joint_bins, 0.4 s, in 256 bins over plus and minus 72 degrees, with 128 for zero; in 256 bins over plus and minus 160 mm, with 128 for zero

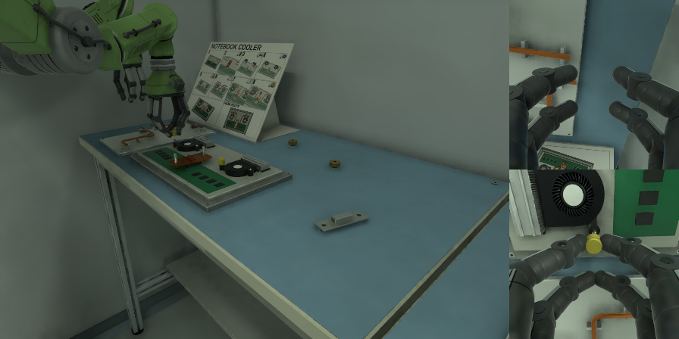R joints -36 4 39 59 134 128 -10, 456 70 52, 0 0 -100, -100 0 0, 8, tips 19 -12 147, 18 12 147, -18 6 146, -18 -5 146. L joints 17 -4 37 85 108 161 8, 460 317 108, 0 0 -100, -12 99 0, 29, tips 18 23 146, 18 -22 147, -18 -23 146, -18 23 146. Torso joints 824. Base. Camera 89 -707 283, 59 70 -39, 76 -65 -1

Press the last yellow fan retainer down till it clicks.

128 128 125 128 131 124 130 0 128 128 128 128 128 128 128 128 128 128 128 128 128 128 128 128 128 128 128 59 128 128 128 128 128 128 128 128 128 128 128 128 128 128 128 128
